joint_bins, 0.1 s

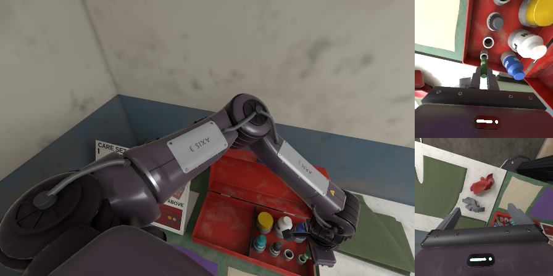R joints 15 130 -3 134 -70 37 90, 319 -354 412, 0 0 -100, -71 71 0, 110. L joints 90 -1 -124 80 -47 0 118, 469 -68 108, 10 -14 -98, 82 57 1, 13. Torso joints 855. Base. Head 43 43. Camera 116 53 771, 53 50 -68, 68 -73 0

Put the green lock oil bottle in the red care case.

128 128 128 128 128 128 128 255 128 129 128 129 128 127 128 20 128 128 128 128 128 128
